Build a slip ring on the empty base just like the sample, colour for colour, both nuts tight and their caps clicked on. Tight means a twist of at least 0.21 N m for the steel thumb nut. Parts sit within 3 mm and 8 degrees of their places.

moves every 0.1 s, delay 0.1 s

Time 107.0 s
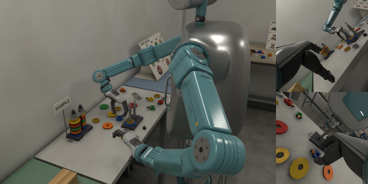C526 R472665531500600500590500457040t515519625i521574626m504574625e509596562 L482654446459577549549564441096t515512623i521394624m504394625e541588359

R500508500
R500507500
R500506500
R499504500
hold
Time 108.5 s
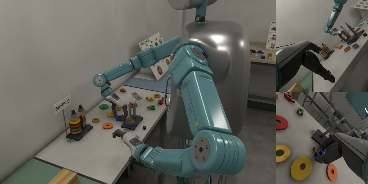C526 R472670531500600500590500457026t515526625i521566626m504568625e509597559 L482654446459577549549564441096t515512623i521394624m504394625e541588359

Rt500501499i500498499m500495500
Rt500504499i500496499m500499500
Rt501509497i500495498m500499499
Rt501514496i500493498m500499498
Ri499492498m500497499
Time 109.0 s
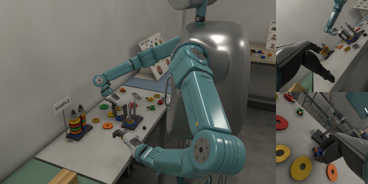C526 R472670531500600500590500457022t515528625i521564626m504566625e509597559 L482654446459577549549564441096t515512623i521394624m504394625e541588359

Rt501512497
Rm500496499
hold
hold
hold
R500496500
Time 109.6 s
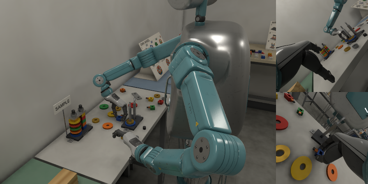C526 R472670531500600500590500457022t515529624i521565626m504566625e509597559 L482654446459577549549564441096t515512623i521394624m504394625e541588359

R500491500
R499485501
R499481501500501500500
R498474502
R498469503500502500500
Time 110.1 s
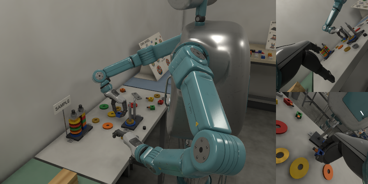C526 R471663531500600500590500457022t515529624i521565626m504566625e509595562 L482654446459577549549564441096t515512623i521394624m504394625e541588359

R497467506500508500500
R496468507500514500500
R496471507500518500500e505489523
R497475506500519500500
R499480506499519499500
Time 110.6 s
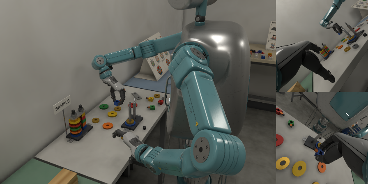C526 R470647534499600501579501439022t515529624i521565626m504566625e510590573 L482654446459577549549564441096t515512623i521394624m504394625e541588359

R501484505499519499500
R502489503499519500500
R503493501500518500500
R503495501500518500500
R503496502500519500500
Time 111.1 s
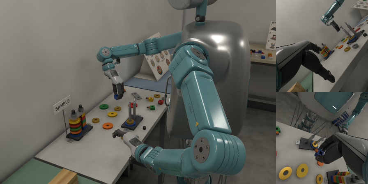C526 R470640536500600501554501416022t515529624i521565626m504566625e516589584 L482654446459577549549564441096t515512623i521394624m504394625e541588359

R503496503500519500500e515500519
R503496502499519500500
R503496502499519500500
R503496502499519500500t501510497m500496498
R503495502500518500500
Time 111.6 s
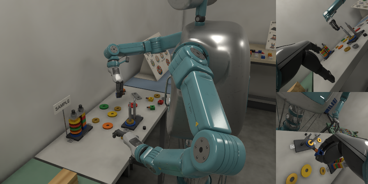C526 R472638537500600500522500402022t515529624i521565626m504566625e524590593 L482654446459577549549564441096t515512623i521394624m504394625e541588359

R503495502500518500500
R503495501499519500500
R503495501499519500500
R503495501500519500500
R503495501500519500500e513495511
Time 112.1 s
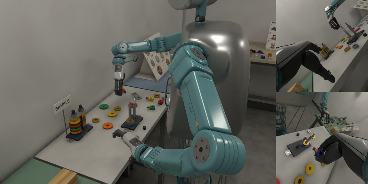C526 R473635537500600500488500401022t515528624i521564626m504565625e532590600 L482654446459577549549564441096t515512623i521394624m504394625e541588359

R503496501500518500500
R503496501500518500500
R503497500499519500500
R504497499499519500500
R505498499500519500500
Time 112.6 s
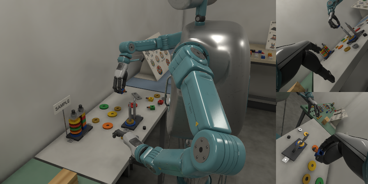C526 R475633537500600500455500411022t515528624i521564626m504565625e539589605 L482654446459577549549564441096t515512623i521394624m504394625e541588359

R505499498500519500500
R505499498500519500500
R506499497500519500500
R506499497500519500500
R506500497500518500500
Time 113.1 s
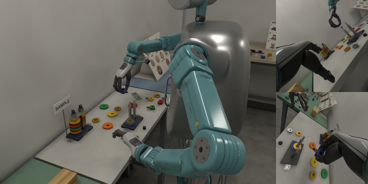C526 R478633536500600500427500431022t515528624i521564626m504565625e543590607 L482654446459577549549564441096t515512623i521394624m504394625e541588359

R506500497500518500500
R506500497500519500500e499505497
R505499497500519500500
R505499497500519499500
R505499497500519499500
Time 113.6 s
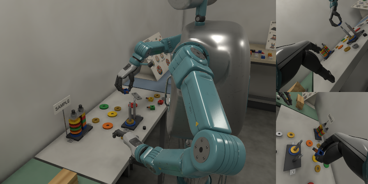C526 R481632535500600500409500459022t515528624i521564626m504565625e544593606 L482654446459577549549564441096t515512623i521394624m504394625e541588359

R506500497500519500500
R507500497500519500500
R507500498500519500500
R505499498500519500500
R505499497500519500500
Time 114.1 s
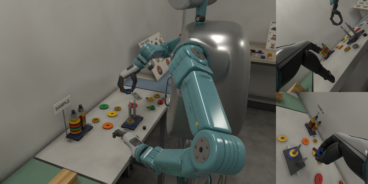C526 R483632534500600500401500490022t515528624i521564626m504565625e541598601 L482654446459577549549564441096t515512623i521394624m504394625e541588359

R507499496501518500500
R508500495501517500500
R509502494500515501500e489509484
R509502493500514501500
R509502493500512500500
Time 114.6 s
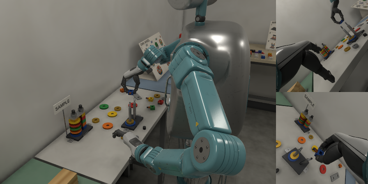C526 R488632531499600500403499524022t515528624i521564626m504565625e535604593 L482654446459577549549564441096t515512623i521394624m504394625e541588359

R508501492500510500500e489504486
R507501492500508500500e482487494
R505501494500507501500e477472501
R503503498501505500500
R502504500e494492501
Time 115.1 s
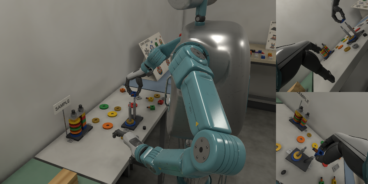C526 R491633528497600500408498540022t515528624i521564626m504565625e527601588 L482654446459577549549564441096t515512623i521394624m504394625e541588359

hold
hold
hold
R500500500499501500500
R500501500499501501500
R500503501498500501500
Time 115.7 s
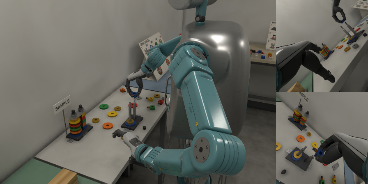C526 R491634528498600500409498541022t515528624i521564626m504565625e526599588 L482654446459577549549564441096t515512623i521394624m504394625e541588359

R500504501498500501500
R500505501
R500505500t500511498i500491497m500497499
R500506500500500501500
R500506500
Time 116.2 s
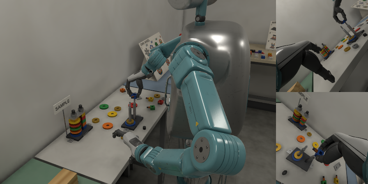C526 R491636528497600498409498541022t515528624i521564626m504565625e528600590 L482654446459577549549564441096t515512623i521394624m504394625e541588359

R500506500
R500505500
R501505500
R501505500
R500506500t503511497i500493498
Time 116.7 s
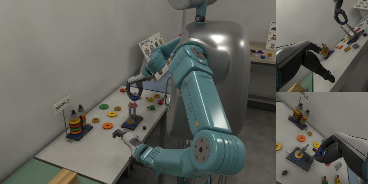C526 R491639528496600498409497541022t514527625i521563625m504565625e529601590 L482654446459577549549564441096t515512623i521394624m504394625e541588359

R500506500
R500505501
R499505501
R499505500
R501506500
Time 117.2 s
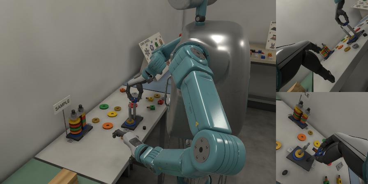C526 R491642528496600498409497541022t515527624i522563625m504565625e530602590 L482654446459577549549564441096t515512623i521394624m504394625e541588359

R501506500
R500506500
R499505500
R500505500
R500505500
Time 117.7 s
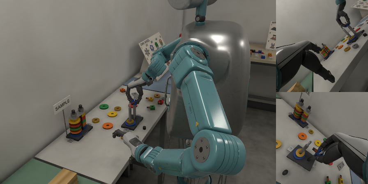C526 R491645528496600498409497541022t515528624i522563625m504565625e532604590 L482654446459577549549564441096t515512623i521394624m504394625e541588359

R500505500
R500506500
R500506500
R500505500e499499500
R500505500
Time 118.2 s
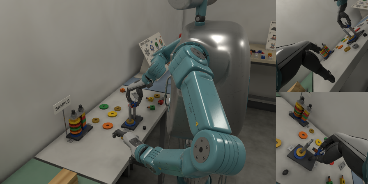C526 R491648528496600498409497541022t515528624i522563625m504565625e533605590 L482654446459577549549564441096t515512623i521394624m504394625e541588359

R500506500
R500506500
R500506500
R500506500
R500506500
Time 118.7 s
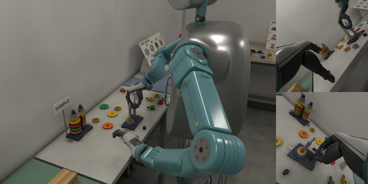C526 R491651528496600498409497541022t515528624i522563625m504565625e533605590 L482654446459577549549564441096t515512623i521394624m504394625e541588359

R499506500
R500506500
R500506500
R500505500
R500505500
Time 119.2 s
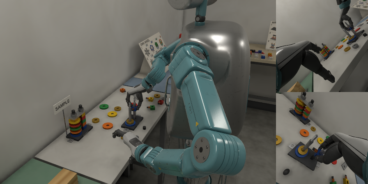C526 R491654528496600498409497541022t515527624i522563625m504565625e534606590 L482654446459577549549564441096t515512623i521394624m504394625e541588359

R500504500
hold
hold
hold
Rt500506499i500496499m500499500
Rt500499500i500499500m500499500
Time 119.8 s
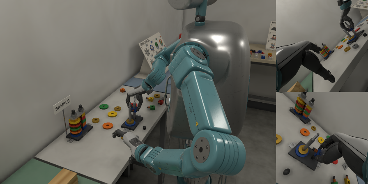C526 R491655528496600498409497541022t515527624i522563625m504565625e534607590 L482654446459577549549564441096t515512623i521394624m504394625e541588359

Ri500501500m500501500
Rt500499500i500502500m500502500
Rt500499500i500503500m500503500
Rt500497500i500503500m500503500
Rt500495500i500506500m500505500
Rt500496500
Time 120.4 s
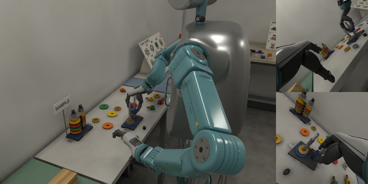C526 R491655528496600498409497541028t515525625i522567626m504568625e534607590 L482654446459577549549564441096t515512623i521394624m504394625e541588359

Rt500498500
Ri499502500
Rm500501500
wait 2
R500494499
R500488499
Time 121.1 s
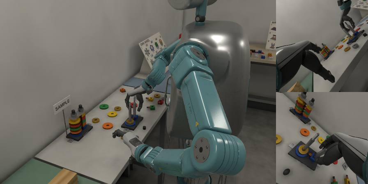C526 R491655528496600498409497541037t515521625i521572626m504572625e534607590 L482654446459577549549564441096t515512623i521394624m504394625e541588359

R500480500e493492501
R501474501
R501467501
R498463501
R487466497501501499500e480486492
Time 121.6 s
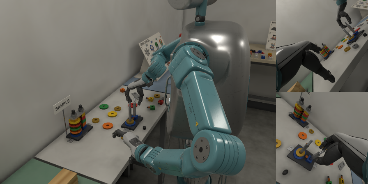C526 R491646528496600498409497541037t515521625i521572626m504572625e531603590 L482654446459577549549564441096t515512623i521394624m504394625e541588359

R474474492501502498500t500498500i500502500m500502500
R462488487501503497500t500497500i500503500m500503500
R456500485501503497500t500498500i500502500m500502500
R457510484501503498500t500495500i500505500m500505500
R459517483501503500500t500498500i500502500m500502500e483499474
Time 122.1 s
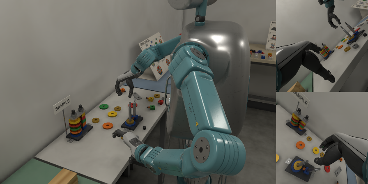C526 R477634523500600499410500545041t515519625i521575626m504575625e520598582 L482654446459577549549564441096t515512623i521394624m504394625e541588359

R463523483501503501500t501494500i500506500m500506500
R468527484500503501500t501498500i500501500m500501500
R477533488500502501500t500493500i500506500m500506500
R484536493500501502500t500498500i500502500m500502500
R492537497t500493500i500507500m500507500
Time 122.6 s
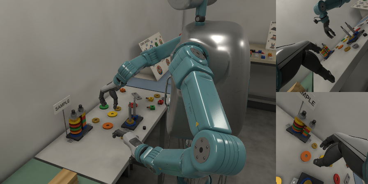C526 R460646515501600500413500549052t515513625i521580626m504580625e514600569 L482654446459577549549564441096t515512623i521394624m504394625e541588359

R497535499e505510494
R500530500
R500523500
R500517499
R499512499
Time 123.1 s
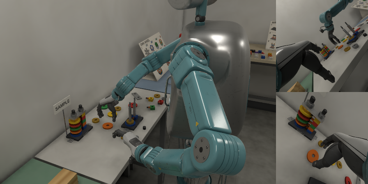C526 R457662514499600500413499549065t515507625i521587626m504587625e516605565 L482654446459577549549564441096t515512623i521394624m504394625e541588359

R499507500
hold
hold
hold
R500502500
R500504500500501500500
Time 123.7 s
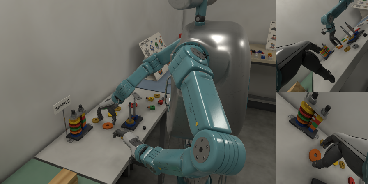C526 R457665514499600500413499549066t515507625i521587626m504587625e517607564 L482654446459577549549564441096t515512623i521394624m504394625e541588359

R500505499
R499505499
R499506499
R500506499
R500506499501500500500
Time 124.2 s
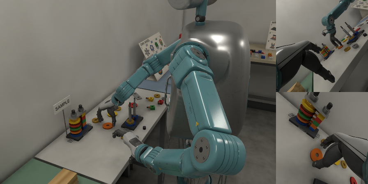C526 R457668514499600500414499550066t515507625i521587626m504587625e517608563 L482654446459577549549564441096t515512623i521394624m504394625e541588359

R500505500
R500505500
R500504501
hold
R500501501
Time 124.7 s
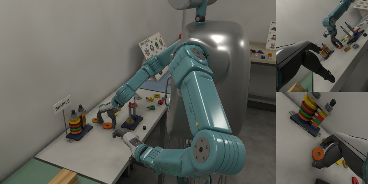C526 R457671514499600501414499550066t515507625i521587626m504587625e518609562 L482654446459577549549564441096t515512623i521394624m504394625e541588359

R501502500
R501502500
hold
R500501500
hold
R500500500
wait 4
Rt500499499
R500500499t500501499m500499500
Rt500505500i500496500m500495500
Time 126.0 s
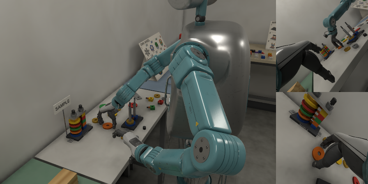C526 R457671514499600501414499550066t515506624i521587626m504587625e518609562 L482654446459577549549564441096t515512623i521394624m504394625e541588359

Rt500507500
Rt500506500m500495500
Rt500505500i500496500m500495500
Rt500504500i500496499m500495500
Rt500504500i500496499m500495500
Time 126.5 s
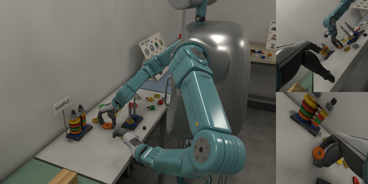C526 R457671514499600501414499550055t515513624i521583626m504582625e518609562 L482654446459577549549564441096t515512623i521394624m504394625e541588359

Rt500499500i500495500m500499500
Rm500501500
R500501500t500501500i500500501m500499500
Rt500506500i501500500m500498500
hold
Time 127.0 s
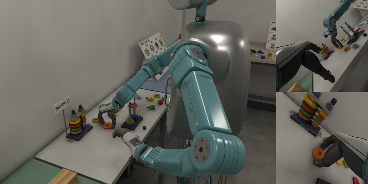C526 R457671514499600501414499550051t515513624i521578626m504579625e518609562 L482654446459577549549564441096t515512623i521394624m504394625e541588359

Ri500499500
Ri499498500m500497500
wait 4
R500499500
R500497500
R500495500
R500495500
R500495500
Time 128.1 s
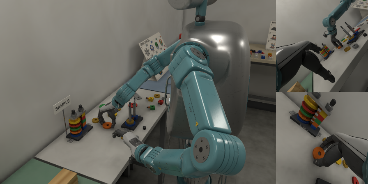C526 R457670514499600501414499550049t515514624i521578626m504578626e518609562 L482654446459577549549564441096t515512623i521394624m504394625e541588359

R500496500
R500497500
hold
hold
hold
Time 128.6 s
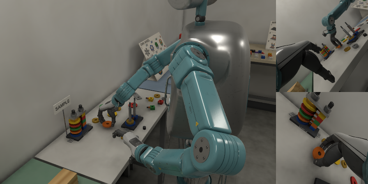C526 R457668514499600501414499550049t515514624i521578626m504578626e518608562 L482654446459577549549564441096t515512623i521394624m504394625e541588359

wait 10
R500498501500499500500
R500496501
R501492500500499500500
R501489500500498500500
R501486499500497500500
R502483499500497500500
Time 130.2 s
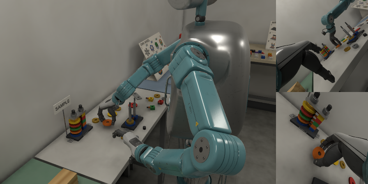C526 R457665514499600501412499548049t515514624i521578626m504578626e517607564 L482654446459577549549564441096t515512623i521394624m504394625e541588359

R502480500500496500500
R502478500500496500500e496489510
R504475500500495500500
R506473499500494500500
R508474500500494499500
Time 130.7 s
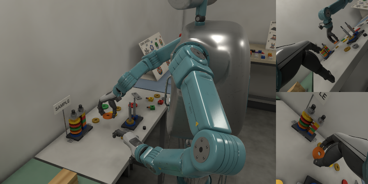C526 R459655513499600501409498542049t515514624i521578626m504578626e516603568 L482654446459577549549564441096t515512623i521394624m504394625e541588359

R509475499500494499500
R511475499500493500500
R513476499500492500500e499489513
R516477501500492500500
R518479502500491499500
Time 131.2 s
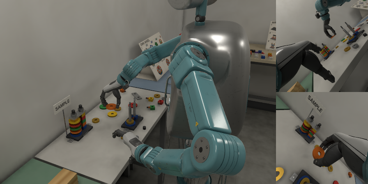C526 R463642513498600500405498531049t515514624i521578626m504578626e515598574 L482654446459577549549564441096t515512623i521394624m504394625e541588359

R520483502500491499500
R522488502500492500500
R523493503501493500500
R522497503501494499500
R520499502501495499500e505498508
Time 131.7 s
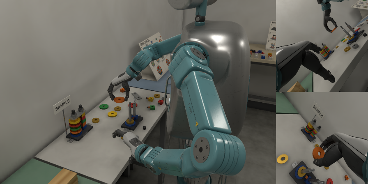C526 R475633514498600501401498515049t515515624i521578626m504578626e518596581 L482654446459577549549564441096t515512623i521394624m504394625e541588359

R518500502501496499500
R515500501501497500500
R512501501500497499500
R510502501500498499500
R508502501501498499500
